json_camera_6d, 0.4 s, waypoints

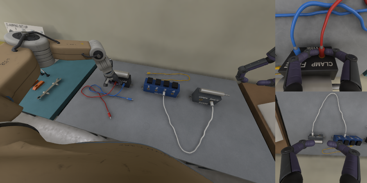R 378 -27 310, 0 57 82, -97 -20 15, 30, tips 0 -24 130, 0 23 130. L -165 -55 693, 6 41 91, -97 -20 15, 11, tips 0 15 130, 0 -12 131. Base. Head 14 54. Camera 566, 0 -58 -81
{"right": {"position": [0.378, -0.027, 0.310], "rotation": [-0.249, 0.793, -0.556, -0.969, -0.202, 0.145], "gripper": 0.030, "thumb": [0.000, -0.024, 0.130], "index": [0.000, 0.023, 0.130]}, "left": {"position": [-0.165, -0.055, 0.693], "rotation": [-0.247, 0.891, -0.380, -0.967, -0.203, 0.152], "gripper": 0.011, "thumb": [0.000, 0.015, 0.130], "index": [0.000, -0.012, 0.131]}, "base": [0.000, 0.000, 0.000], "head": [0.251, 0.944]}

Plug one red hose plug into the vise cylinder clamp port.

{"right": {"position": [0.378, -0.027, 0.310], "rotation": [-0.249, 0.793, -0.556, -0.968, -0.202, 0.146], "gripper": 0.030, "thumb": [0.000, -0.024, 0.130], "index": [0.000, 0.023, 0.130]}, "left": {"position": [-0.165, -0.055, 0.689], "rotation": [-0.247, 0.891, -0.381, -0.967, -0.203, 0.152], "gripper": 0.034, "thumb": [0.000, 0.025, 0.131], "index": [0.000, -0.025, 0.130]}, "base": [0.000, 0.000, 0.000], "head": [0.250, 0.944]}
